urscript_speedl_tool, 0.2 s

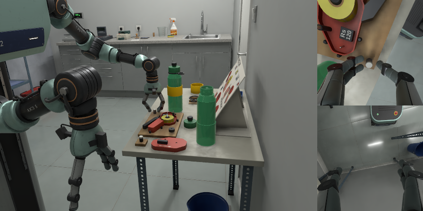R -167 373 499, 0 100 0, 37 0 93, 126, tips 0 -75 146, 12 74 147, -12 74 147. L -48 497 1260, 0 100 0, -100 0 -5, 29, tips 0 24 146, 12 -22 147, -12 -23 147. Base. Camera 536, -2 36 93, 100 5 0

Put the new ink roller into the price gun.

speedl(in_tool([0.000, 0.000, 0.000, 0.00, 0.00, 0.00]), a=5) # right
rq_move(0) # right
set_thumb([0.000, 0.000, 0.000]) # right
set_index([0.000, 0.000, 0.000]) # right
set_middle([0.000, 0.000, 0.000]) # right
speedl(in_tool([0.002, 0.000, -0.019, 0.00, 0.00, 0.00]), a=5) # left
rq_move(196) # left
set_thumb([0.000, 0.000, 0.000]) # left
set_index([0.000, 0.000, 0.000]) # left
set_middle([0.000, 0.000, 0.000]) # left
set_base([0.000, 0.000, 0.00])
